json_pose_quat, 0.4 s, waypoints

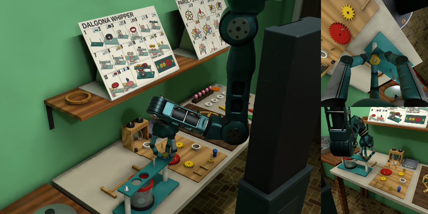R 296 84 943, 0 0 -100, -45 89 0, 22, tips 0 -18 152, 17 10 152, -18 10 153. Base. Camera -525 797 1698, 68 -57 -45, -64 -77 0
{"arm": {"position": [0.296, 0.084, 0.943], "rotation": [0.002, 0.233, -0.972, 0.000], "gripper": 0.022, "thumb": [0.000, -0.018, 0.152], "index": [0.017, 0.010, 0.152], "middle": [-0.018, 0.010, 0.153]}, "base": [0.000, 0.000, 0.000]}

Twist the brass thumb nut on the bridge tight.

{"arm": {"position": [0.297, 0.083, 0.944], "rotation": [0.003, 0.235, -0.972, 0.000], "gripper": 0.029, "thumb": [0.000, -0.021, 0.152], "index": [0.020, 0.012, 0.153], "middle": [-0.021, 0.012, 0.153]}}
